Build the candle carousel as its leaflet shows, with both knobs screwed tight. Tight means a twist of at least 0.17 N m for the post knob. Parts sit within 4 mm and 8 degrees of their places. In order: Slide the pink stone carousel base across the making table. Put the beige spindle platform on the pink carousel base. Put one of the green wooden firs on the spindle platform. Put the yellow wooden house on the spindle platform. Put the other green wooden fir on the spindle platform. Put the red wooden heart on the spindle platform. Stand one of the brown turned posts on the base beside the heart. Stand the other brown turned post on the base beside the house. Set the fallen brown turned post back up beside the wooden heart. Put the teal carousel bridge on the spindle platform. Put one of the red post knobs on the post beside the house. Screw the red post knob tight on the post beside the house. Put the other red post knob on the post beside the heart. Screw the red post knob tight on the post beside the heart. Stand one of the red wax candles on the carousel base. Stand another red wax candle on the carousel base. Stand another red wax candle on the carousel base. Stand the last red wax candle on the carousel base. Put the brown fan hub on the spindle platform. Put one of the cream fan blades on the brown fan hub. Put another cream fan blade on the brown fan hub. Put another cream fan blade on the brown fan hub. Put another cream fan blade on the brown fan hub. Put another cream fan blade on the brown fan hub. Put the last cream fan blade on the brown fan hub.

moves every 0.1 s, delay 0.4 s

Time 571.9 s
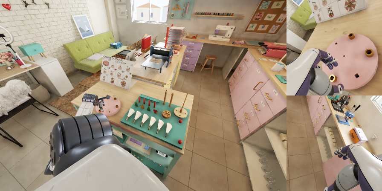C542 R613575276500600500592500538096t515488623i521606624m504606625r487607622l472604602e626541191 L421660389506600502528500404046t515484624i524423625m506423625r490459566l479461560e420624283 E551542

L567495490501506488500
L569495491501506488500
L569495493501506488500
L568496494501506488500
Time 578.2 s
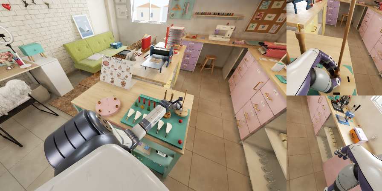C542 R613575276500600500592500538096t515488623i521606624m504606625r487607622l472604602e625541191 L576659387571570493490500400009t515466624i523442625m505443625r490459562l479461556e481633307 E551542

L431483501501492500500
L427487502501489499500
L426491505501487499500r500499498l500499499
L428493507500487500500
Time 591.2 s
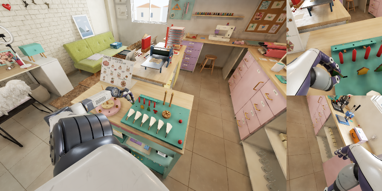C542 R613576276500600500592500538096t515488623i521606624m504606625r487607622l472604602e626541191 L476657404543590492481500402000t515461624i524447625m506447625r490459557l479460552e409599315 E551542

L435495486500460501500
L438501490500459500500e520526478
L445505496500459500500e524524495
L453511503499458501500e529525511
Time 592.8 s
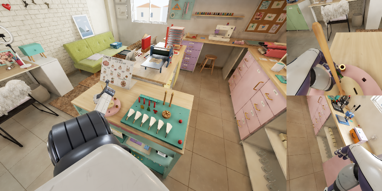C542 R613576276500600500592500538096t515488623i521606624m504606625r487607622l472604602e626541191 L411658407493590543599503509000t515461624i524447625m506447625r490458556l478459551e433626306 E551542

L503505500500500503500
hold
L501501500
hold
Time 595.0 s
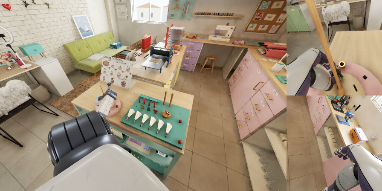C542 R613575276500600500592500538096t515488623i521606624m504606625r487607622l472604602e626541191 L412664408490589543599507510000t515461624i524447625m506447625r490458556l478459551e435627306 E551542

Lt500504500i500496500m500496500
Lt500508500i500488501m500490500r500501502l500500502
Li500491500m500491500r501503503l500501504
Lt500504500r500501506l500501503
Lr500500504l501502503
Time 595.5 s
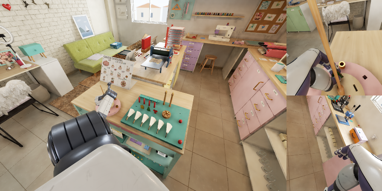C542 R613576276500600500592500538096t515488623i521606624m504606625r487607622l472604602e626541192 L412664408490589543599507510002t516463624i524446626m507446625r490458556l478459551e435627306 E551542

L499500500r500500503l501501503
L498500500r500500502l501501503
L498494500r500500502
L499484500r500500502l500500502
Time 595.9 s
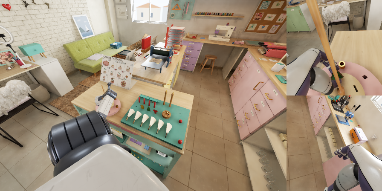C542 R613575276500600500592500538096t515488623i521606624m504606625r487607622l472604602e626541191 L412664408490590543599507510019t515470624i524436626m507436625r490460560l478460555e435627306 E551542

L500476498500501501500r500500502
L500475495500502500500e490497496
L501475487500507500500e484498484
L504476475500515499500e477500466
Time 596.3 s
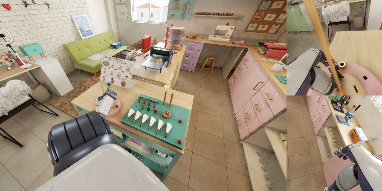C542 R613575276500600500592500538096t515488623i521606624m504606625r487607622l472604602e626541191 L411663408490590543599506510020t515470624i524436625m507436625r490460564l479461558e435627306 E551542

L511480464500525499500e472500448
L521485460500534499500e468496439
L533490464500539499500e470489442
L546494471500540499500e473485454
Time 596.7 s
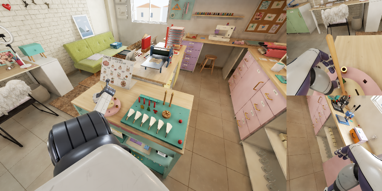C542 R613576276500600500592500538096t515488623i521606624m504606625r487607622l472604602e625541191 L412653405491589544600507506020t515470624i524436625m507436625r490460565l478461559e431626304 E551542

L557496480499540499500e476482470
L564497489499538499500e479482490
L568497498499537498500e481482507
L567499504499535498500e484484522
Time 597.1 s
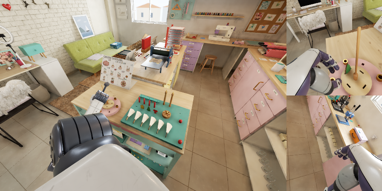C542 R613575276500600500592500538096t515488623i521606624m504606625r487607622l472604602e626541192 L421647391511590543593506465020t515470624i524436625m507436625r490460566l478461559e420624282 E551542

L567500509499534499500e487483535
L566502515499534499500
L566504520499535499500
L566508524498537499500
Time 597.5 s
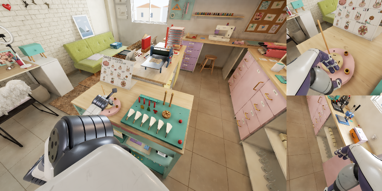C542 R613576276500600500592500538096t515488623i521606624m504606625r487607622l472604602e626541192 L445645385531590531563505422020t515470624i524436625m507436625r490460566l478461559e411617276 E551542

L563512524498538499500
L555516524499539500500
L542518522500534500500
L526516519500524500500
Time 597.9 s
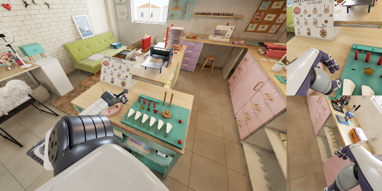C542 R613575276500600500592500538096t515488623i521606624m504606625r487607622l472604602e626541192 L472646389542590511520503402020t515470624i524436625m507436625r490460566l478461559e407610293 E551542

L513512512500514499500
L505505506
hold
L499500501
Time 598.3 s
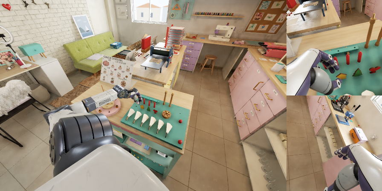C542 R613576276500600500592500538096t515488623i521606624m504606625r487607622l472604602e626541191 L495652397541590486468500405020t515470624i524436625m507436625r490460566l478461559e411596320 E551542

hold
L500502501t500503500i500497500m500497500
L501509501
L501517501
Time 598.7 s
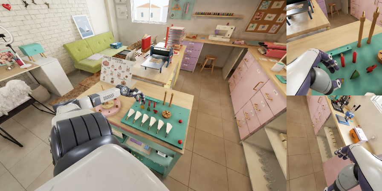C542 R613576276500600500592500538096t515488623i521606624m504606625r487607622l472604602e626541191 L498655399540590481457500410020t515470624i524436625m507436625r490460566l478461559e415595326 E551542

L502523500500501501500
L501524500
L501522500
L499518501
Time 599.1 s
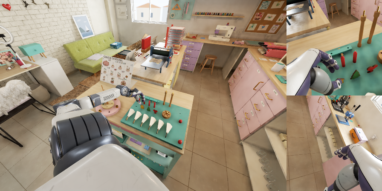C542 R613576276500600500592500538096t515488623i521606624m504606625r487607622l472604602e626541191 L498656400540590481457501410024t515472624i524434625m507434625r490460566l478461559e415596326 E551542

L499511500
hold
hold
L500500500
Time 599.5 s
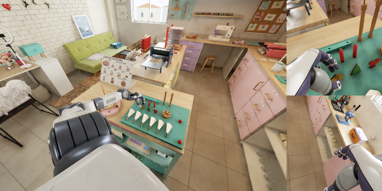C542 R613576276500600500592500538096t515488623i521606624m504606625r487607622l472604602e626541191 L499665400539590481456500410025t515473624i524433625m507433625r490460566l478461559e419601325 E551542

hold
Lt500496501i500505500m500505500
hold
Lt500496500i500506500m500505500
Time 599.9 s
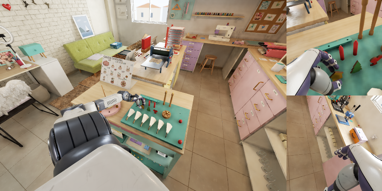C542 R613576276500600500592500538096t515488623i521606624m504606625r487607622l472604602e626541191 L498668400539590481456500410025t515473624i524433625m507433625r490460566l478461559e420602325 E551542

Lt500494500i500506500m500505500
Li500506500m500505500
Lt500495500i500506500m500505500
Lt500495500i500506500m500505500
Lt499495500i500506500m500505500
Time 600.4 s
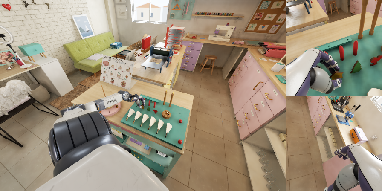C542 R613576276500600500592500538096t515488623i521606624m504606625r487607622l472604602e626541191 L498668400539590481456500410016t515469625i524439626m507438625r490460566l478461559e420602325 E551542

Lt499495500m500505500
Lt500495498i499503498m500501499
Lt501490496i498505497m499503497r500499498l500499498
Lt502485493i498507496m499505496r500500497l501500497
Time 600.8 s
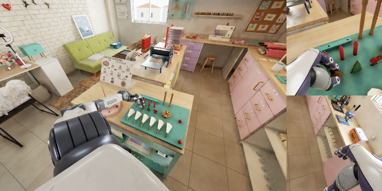C542 R613576276500600500592500538096t515488623i521606624m504606625r487607622l472604602e626541191 L498668400539590481456500410003t515463625i524446626m507445625r490460566l478461559e420602325 E551542

Lt502486494m499506497r500500497l501499497
Lt502486495r500500497l501499498
L500496500r500500497l501499498
L500489500r500500497l500500498e495491503
